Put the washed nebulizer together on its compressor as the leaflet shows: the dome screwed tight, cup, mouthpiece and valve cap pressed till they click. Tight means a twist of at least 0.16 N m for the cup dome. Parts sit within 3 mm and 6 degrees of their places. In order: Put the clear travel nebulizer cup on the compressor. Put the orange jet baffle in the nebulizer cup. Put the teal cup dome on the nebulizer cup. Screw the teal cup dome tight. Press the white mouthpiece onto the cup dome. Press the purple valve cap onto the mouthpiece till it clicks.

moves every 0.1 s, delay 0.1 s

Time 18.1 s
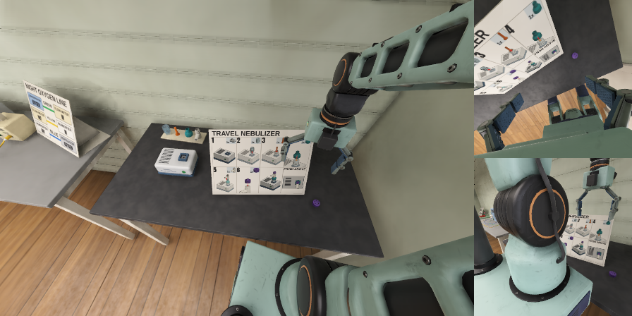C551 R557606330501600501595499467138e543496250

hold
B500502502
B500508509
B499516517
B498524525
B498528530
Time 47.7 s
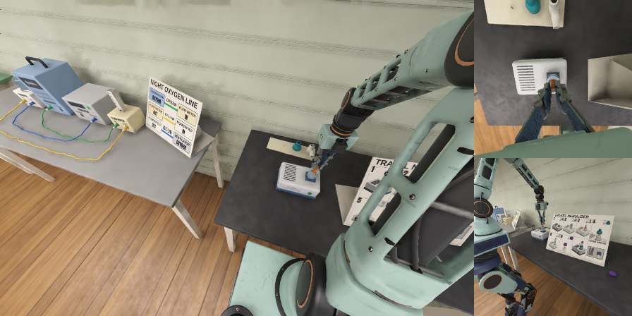C551 R582634351501600501600499494011e559505286

R500505500
R500505500
R500505500
R500505500
R500505500
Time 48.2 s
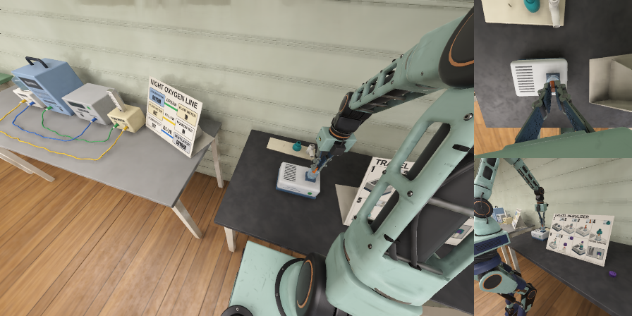C551 R582637351501600501600499494011e560506288

R500504500
R500500500
hold
hold
hold
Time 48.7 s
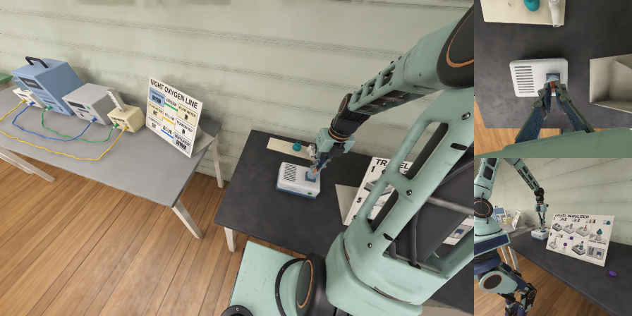C551 R582638351501600501600499494011e560506288

hold
hold
R500500500500500500514
R500500500500500500513
hold
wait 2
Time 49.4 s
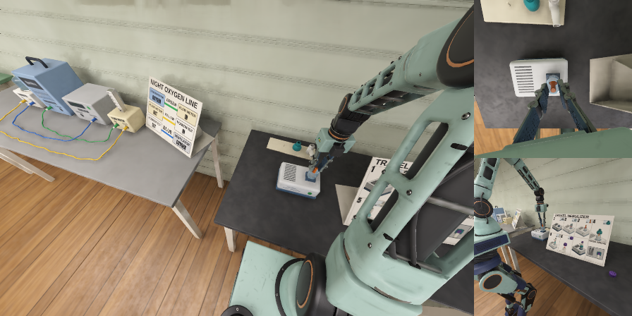C551 R582638351501600501600499494024e560507288

hold
R500494500
R500488500
R500480500
R500476503500500500507
R500477514
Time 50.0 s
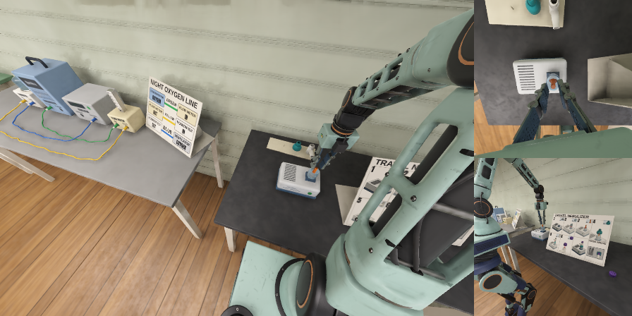C551 R582631351501600501600499494024e559505285

R501483526499500500513
R502494534499499500500
R502503539500498500509
R502507540500497500500
R502507540500497500509
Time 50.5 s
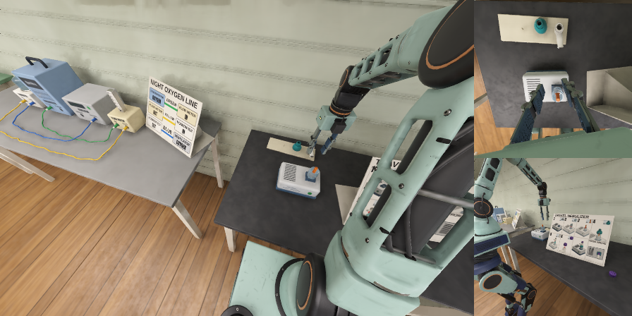C551 R582627367501600500600499496046e560509292

R502507540501497500500
R501507540501497500510
R501507540501497500500
R502507540501497500509
R503507539501497499500
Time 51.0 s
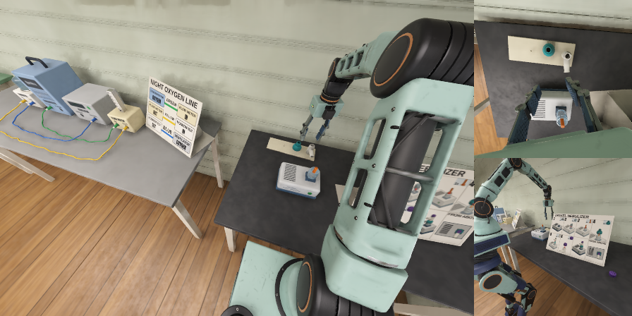C551 R583630389500600500600500501063e563522309

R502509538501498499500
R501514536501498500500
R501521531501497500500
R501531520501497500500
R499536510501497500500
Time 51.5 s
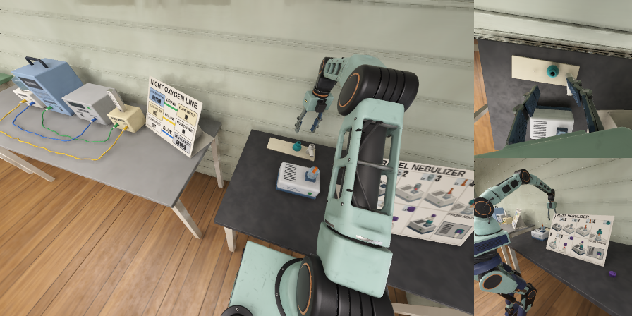C551 R584639407500600500600500506068e565541323

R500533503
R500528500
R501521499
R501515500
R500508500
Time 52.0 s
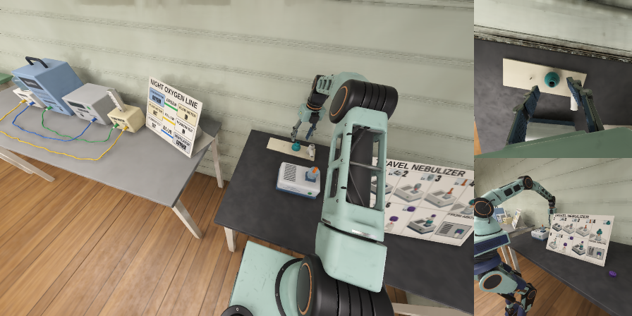C551 R584654409500600500600500508068e566549328

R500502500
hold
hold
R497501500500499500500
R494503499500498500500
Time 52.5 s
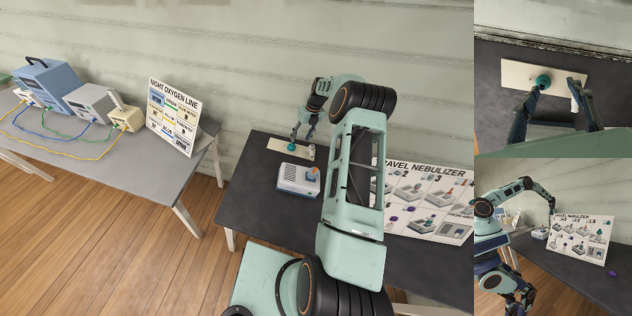C551 R583655409500600501600500509068e566550328

R491505499500497500500
R489506499500496500500
R487509499500495500500
R487512499500494500500
R491516500500495500500
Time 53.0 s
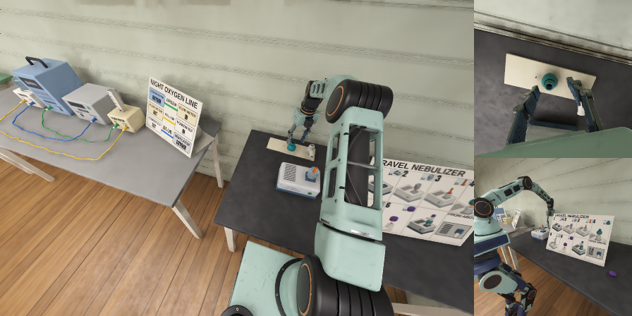C551 R578659408500600501599499516068e564550328

R496518500500497500500
R499517500
R500515500
R500511500
R500507500
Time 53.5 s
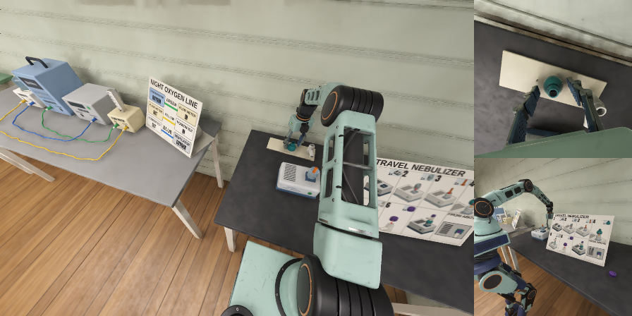C551 R576668408500600501598499520068e564554331

R500504500
R500501500
hold
hold
R500500500500500500460
R500500500500500500460
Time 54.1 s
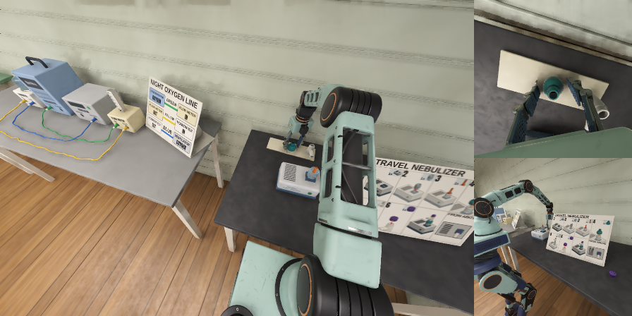C551 R576669408500600501598499520068e564555331

R500500500500500500460
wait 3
R500500500500500500460
R500500500500500500460
R500500500500500500490
R500500500500500500490
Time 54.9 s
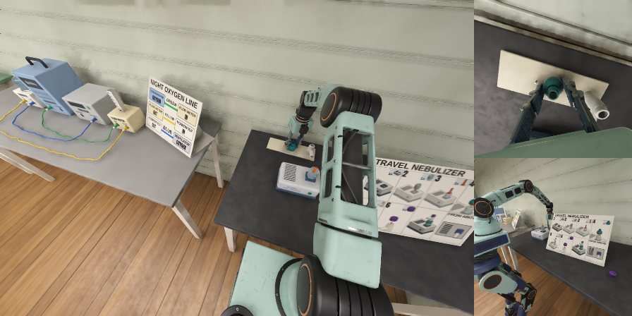C551 R576669408500600501598499520046e564555331

R500500500500500500490
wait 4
R500497500
R500493500
R500488499
R500485499
R500481500
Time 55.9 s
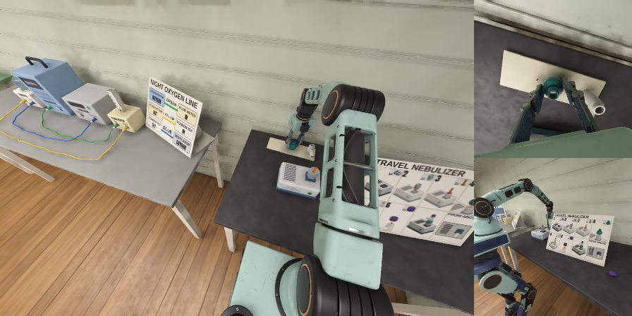C551 R576665408501600501598499520046e564553330

R500477500
R500476500500499500500
R500476500500497500500
R500478500500491500500
R500477499500485500500
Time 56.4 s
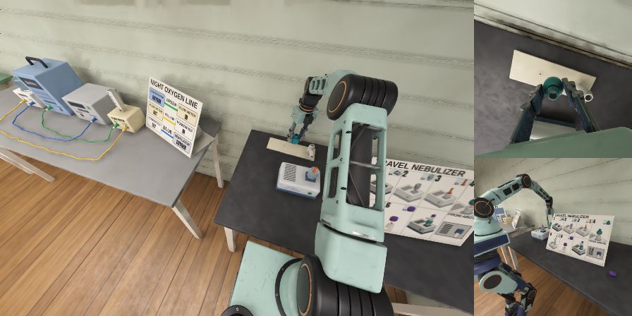C551 R576653408501600501597499524046e563546327

R500477498500482500500
R500476496500482500500
R501478493499483500500
R501479490499482500500
R501482487500482500500
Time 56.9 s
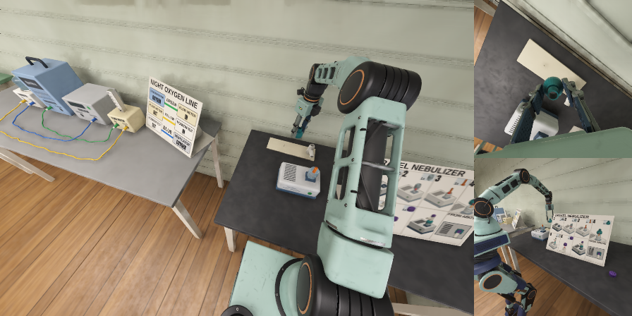C551 R576640405500600501584499554046e565539323

R502485483500482500500
R502488481499482500500
R502490480499482500500
R501492479500482500500
R502493477500482500500
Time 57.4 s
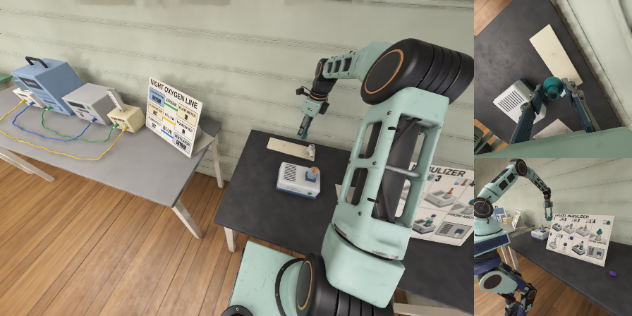C551 R577633394500600502558499582046e568527312

R502493477499482500500
R502493477499482500500
R502494478499482500500
R502494477499482501500
R502494477499483501500
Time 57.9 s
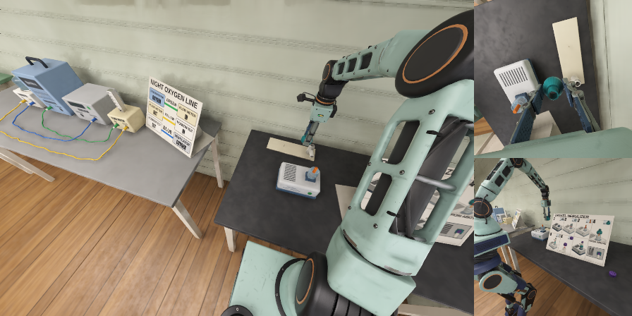C551 R578630382500600501530499595046e569520304

R502493477500482500500
R502493478500482500500
R502493477499482500500
R502493478499483500500
R502493477500482500500
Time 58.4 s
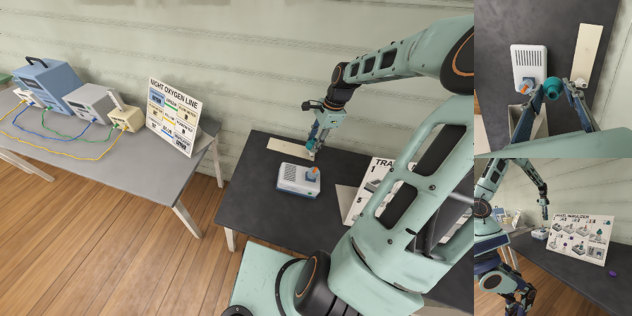C551 R579626369499600501496499600046e571513293

R502493477500482500500
R502494477499482500500
R501495477499482500500
R501497477499482500500
R502499477499483500500
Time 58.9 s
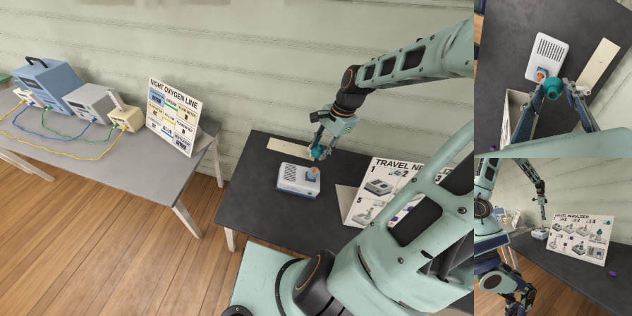C551 R581623355500600501459499591046e569506281

R502503479499483501500
R502508485500485501500
R501512491500487500500
R500512495500490500500
R500509497500494500500
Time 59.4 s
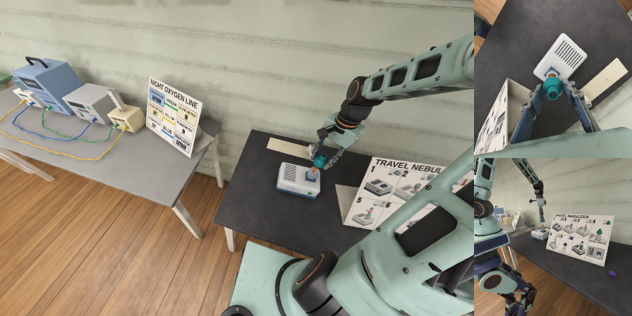C551 R582627347499600500437499577046e570505277

R500504498500497500500
hold
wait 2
R500501500
R500502500
R499503500
